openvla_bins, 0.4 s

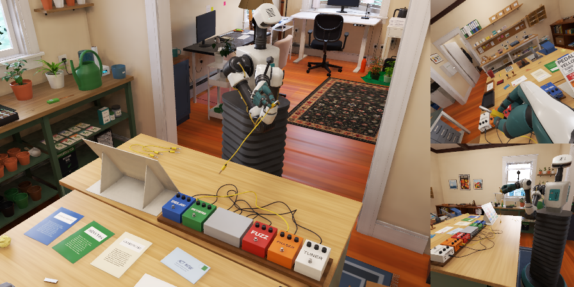R 233 -163 1540, 51 73 -46, -83 27 -49, 2, tips 15 33 124, 16 57 126, 7 44 64, -10 42 57, -22 42 52. Base. Camera 1051, 0 -88 -48

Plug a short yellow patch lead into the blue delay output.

96 144 133 128 143 136 0 128 128 128 128 128 128 128 128 128 128 128 128 128 128 128 128 128 128
